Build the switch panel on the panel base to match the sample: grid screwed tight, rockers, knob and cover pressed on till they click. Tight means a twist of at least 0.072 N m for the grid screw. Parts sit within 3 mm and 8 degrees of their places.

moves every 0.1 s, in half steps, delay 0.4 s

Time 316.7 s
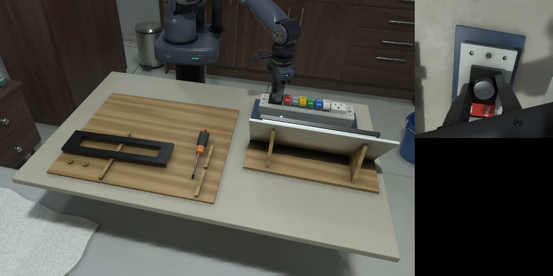C540 R560662496500600499482501598037e515565558

R389480466497436501540
R381494463497440503540
R379502463499440504538
R381502463499442504500
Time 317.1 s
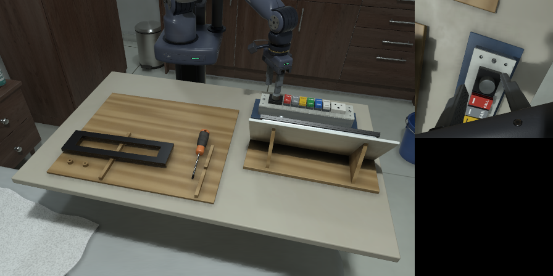C540 R553651494500600498461502592054e511560560

R380502465496442505500
R380500465496440505500
R380500465498440506500
R381500463498442506500
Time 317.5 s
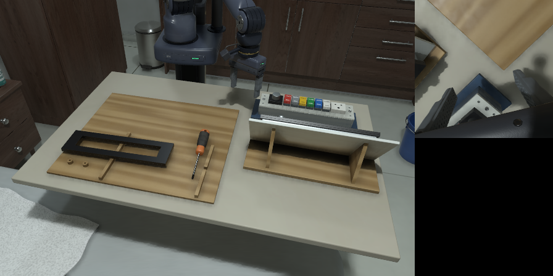C540 R528650486500600496424502565090e499554558

R381500463498442506500
R381500463498442506500
R380500465498442506500
R380502465498440506500
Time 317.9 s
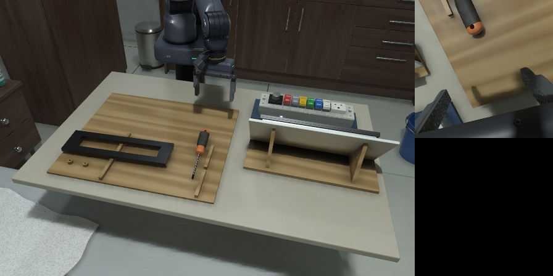C540 R502650478499600494404501527106e487553555

R380502465497440507500
R383500464497442507500
R380500465497442507500
R382502466497442507500
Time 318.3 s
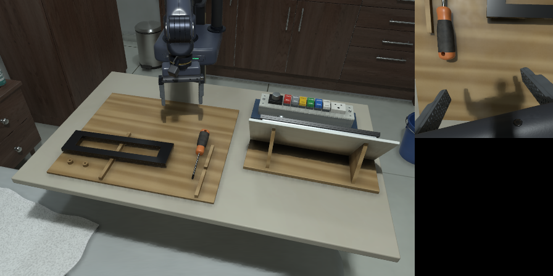C540 R476651470499600492401498483106e475555551

R383500464497442507500
R383500464499442508500
R382502466498442510500
R382504466496442509500
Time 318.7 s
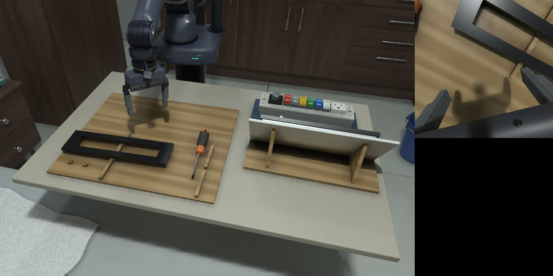C540 R451651462498599490418493443106e463560546

R387510466497442507500
R402522470499448508500
R438534482500468506500
R473540493499488504500
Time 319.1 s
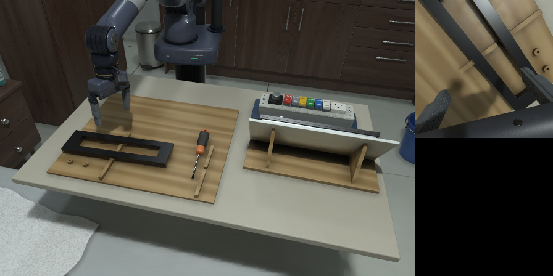C540 R425652454498599488451488414106e451572541

R493524497
hold
hold
R501498503
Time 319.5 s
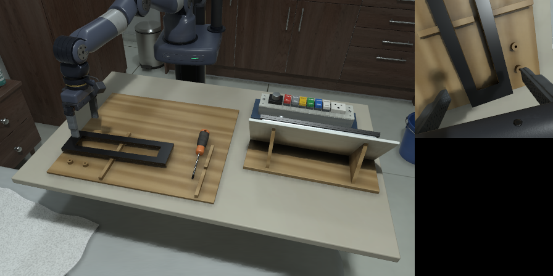C540 R408657449498599487480487403106e440592535

hold
hold
hold
hold
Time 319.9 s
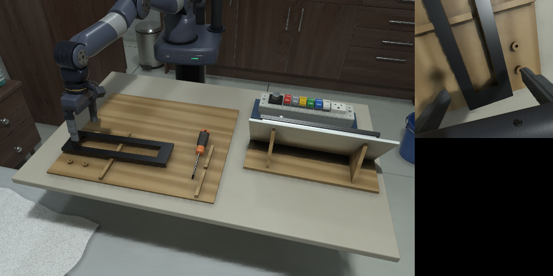C540 R407660448497599486480486403106e439594535

hold
R504500501
hold
R501498503
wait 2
R518518498
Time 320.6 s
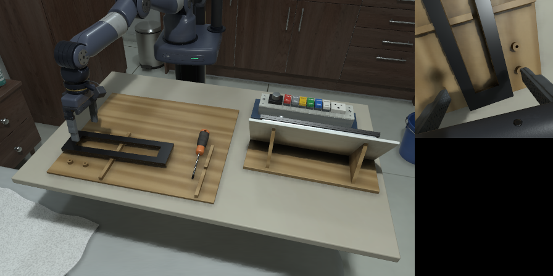C540 R407660448497599486480486403106e439593535

R535538494503500499500
R537546493
R526544493503500499500
R512538496
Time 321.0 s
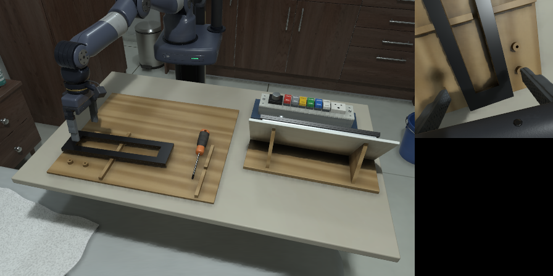C540 R409661448497599486480486403106e440593535

R503536497
R500518500
hold
R499498502
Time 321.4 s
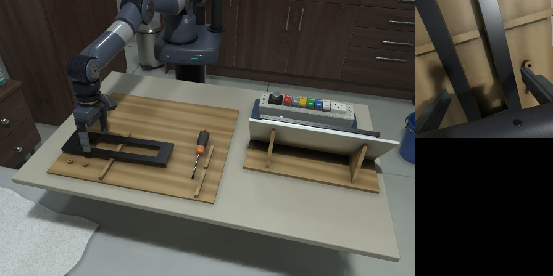C540 R414671446498599489480488403106e442599532

R499498502500500500460
R499498502500500500460
R501498503500500500460
R501500503500500500460
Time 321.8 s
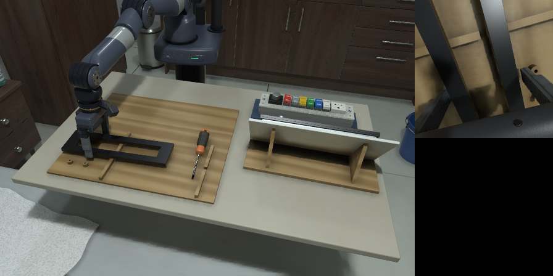C540 R414674446498599488480488403106e442601532

R501500503500500500490
R499498502500500500490
R499498502500500500490
hold
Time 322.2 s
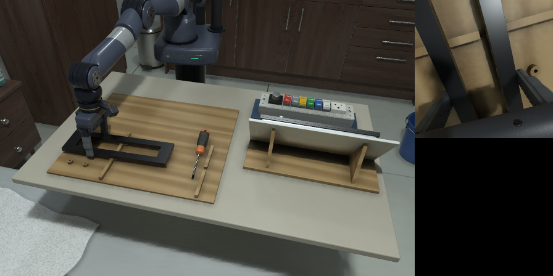C540 R414674446498599488480488403092e442601532

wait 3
R501466503
R503432503
R511404511
R523398522
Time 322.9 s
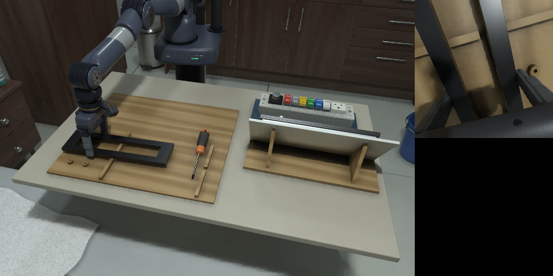C540 R414674446498599488480488403092e442602532

R541416538
R557450553500502500500
R571472565
R580484575
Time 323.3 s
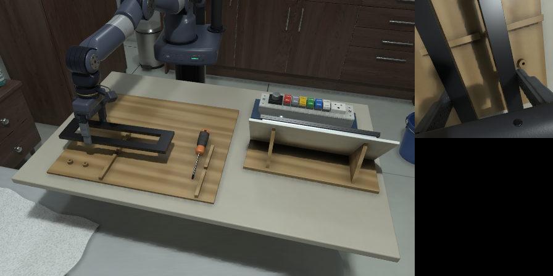C540 R416659447498599488480488403092e443594533

R588494582
R589498585
R590498583501502498500
R590498581
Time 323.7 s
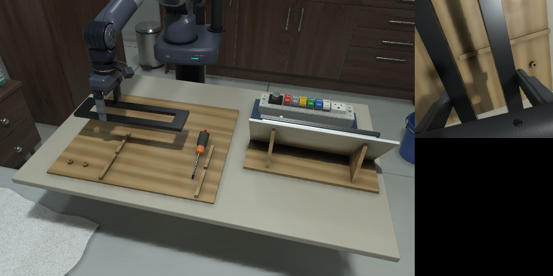C540 R429649459497599488479487403092e450569542

R594498578
R596498573
R601498566
R606498559501502498500
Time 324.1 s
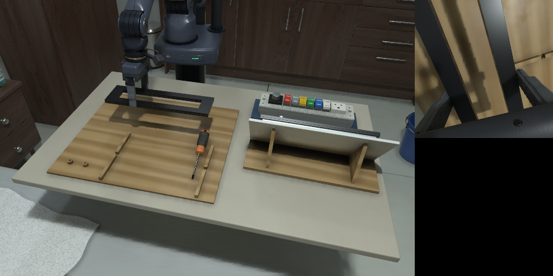C540 R448649476497599488478487403092e460551555

R609498552
R610498544
R616498533
R617498525
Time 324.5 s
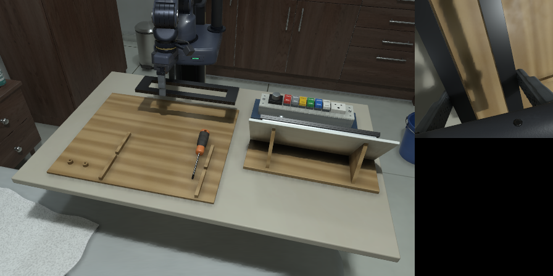C540 R470649491497599488478487403092e470542565

R618498517501502498500
R617498508
R618498500
R619498493
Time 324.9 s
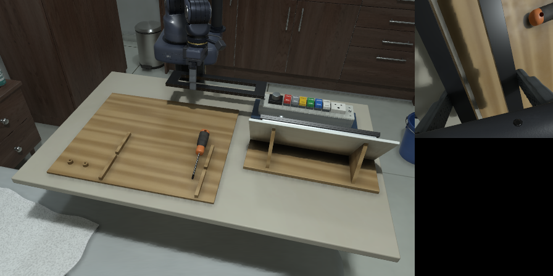C540 R494649499497599488477487403092e480539571

R618498489
R619498487499502497500
R617498486
R617500486
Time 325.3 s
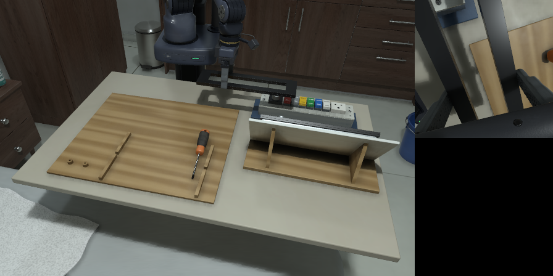C540 R523649500497599488476488404092e494543570

R613500487
R610502488
R588510490
R554526494
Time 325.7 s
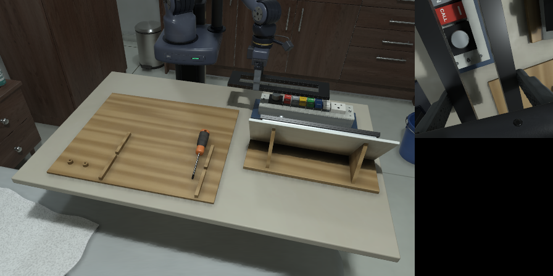C540 R546649497497599488475488404092e504550566

R523526496
R506514500
hold
hold
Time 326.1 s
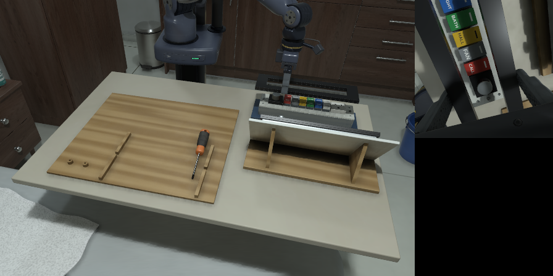C540 R568652494497599488475488404092e518564562

hold
hold
hold
hold
R496496500
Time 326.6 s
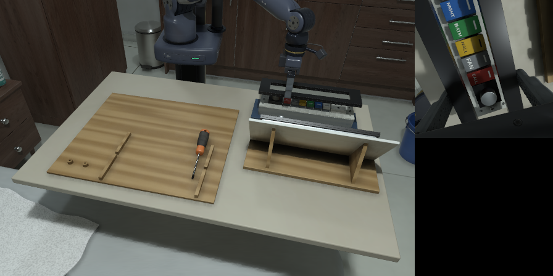C540 R569654494497599488475488404092e519565561

hold
R497498501
hold
R499502502
R499518502503500499500
R500536500505500498500
R500538500505500498500
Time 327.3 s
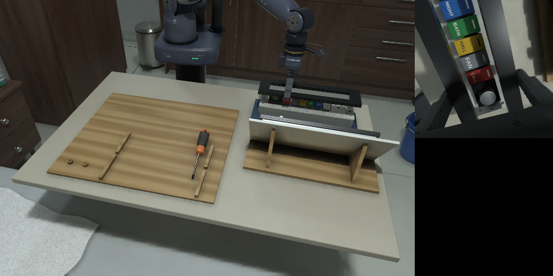C540 R568654494497599488475488404092e519565561

R499528502
R499522504
R499522502
R499522502
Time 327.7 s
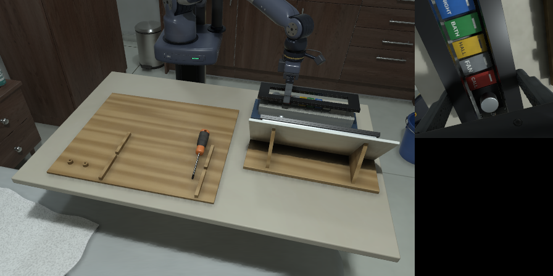C540 R568659494498600491475490404092e520567560

R497518501
R497510503
hold
hold
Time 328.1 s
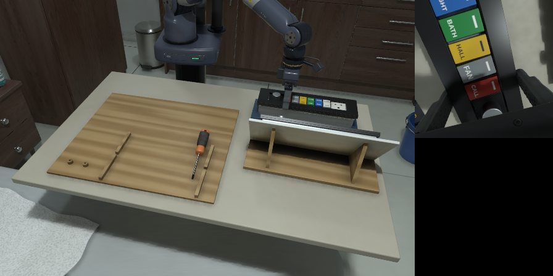C540 R569665494498600491475491404092e521570558

R497500501
R497494501
R497492501
hold
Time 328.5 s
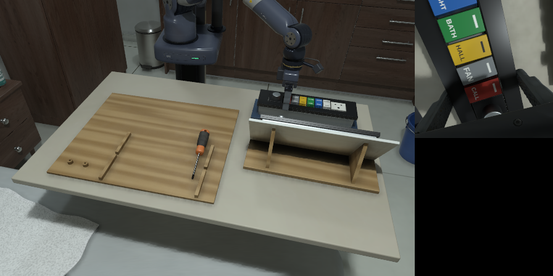C540 R569666494498599489475489404092e521570558

hold
R497494501
R497498501504500500514
R497498501504500500509
hold
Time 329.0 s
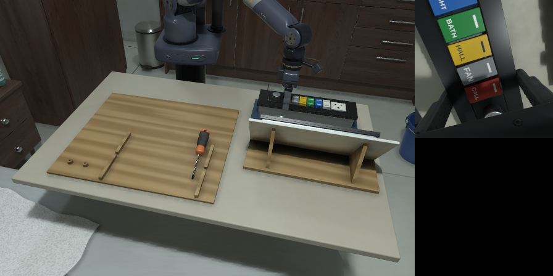C540 R569666494498599489475489404092e521570558

hold
hold
hold
R495464507
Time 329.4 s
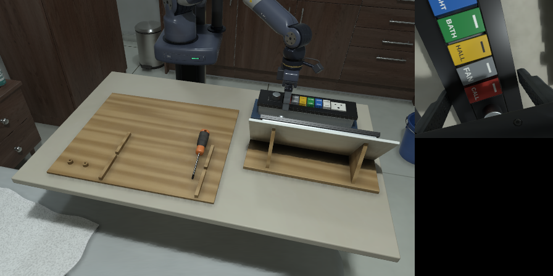C540 R568665494498599489475489404101e521570558

R490430513500500500509
R471412536
R453414559
R445420568
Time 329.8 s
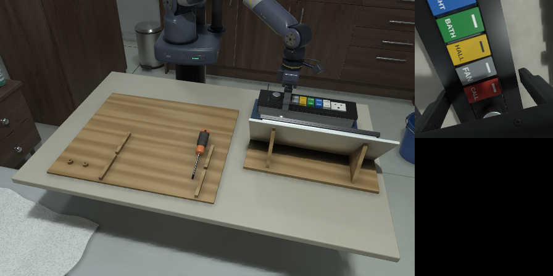C540 R568666494498600491475490404101e521571558

R448434565
R458452552502500501500
R471468534
R485484516
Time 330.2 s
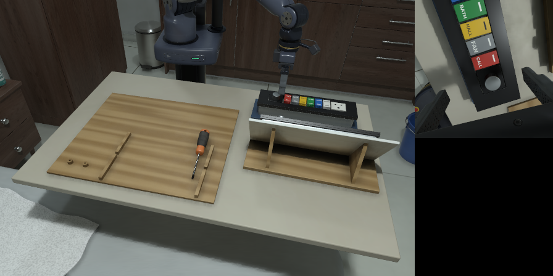C540 R563649501498600490475490404110e514557566

hold
hold
hold
hold
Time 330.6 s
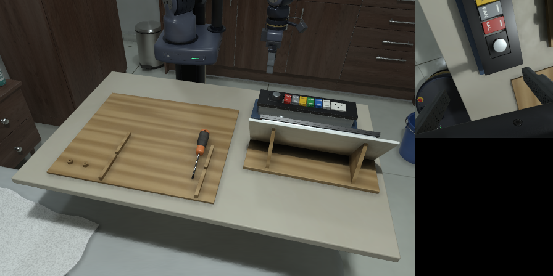C540 R554638512498600491475490404110e506544576

hold
hold
hold
hold
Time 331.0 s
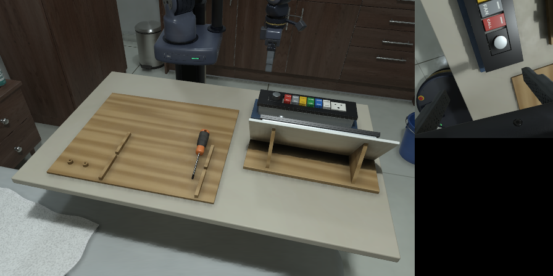C540 R554638512498600491475491404110e506544576

hold
hold
hold
hold
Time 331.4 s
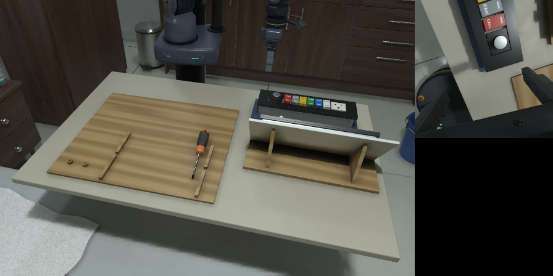C540 R554638512498600491475491404110e506544576

done
